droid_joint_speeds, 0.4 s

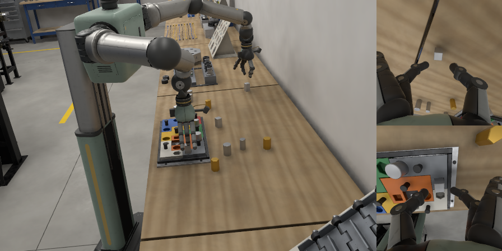R joints 94 34 -116 131 -71 -13 -101, 354 -151 90, 1 -2 -100, 26 -97 2, 45, tips 0 -32 145, 23 100 132, 0 30 147, -23 103 129. L joints 100 58 -130 57 -66 21 -144, 537 609 105, 0 0 -100, 57 -82 0, 42, tips 0 31 145, 23 -103 129, 0 -29 146, -23 -103 129. Torso joints 829. Base. Camera 694 -1444 772, -23 88 -42, 97 21 -9

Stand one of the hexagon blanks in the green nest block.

[0.09, -0.12, 0.14, -0.50, -0.04, 0.34, -0.27, 0.64, 0.000, 0.000, 0.000, 0.000, 0.002, -0.004, 0.000, 0.000, 0.000, 0.000, 0.000, 0.000, 0.00, 0.00, 0.00, -0.01, 0.00, 0.00, 0.00, 0.66, 0.000, 0.000, 0.000, 0.000, 0.000, 0.000, 0.000, 0.000, 0.000, 0.000, 0.000, 0.000, 0.000, 0.000, 0.000, 0.000]
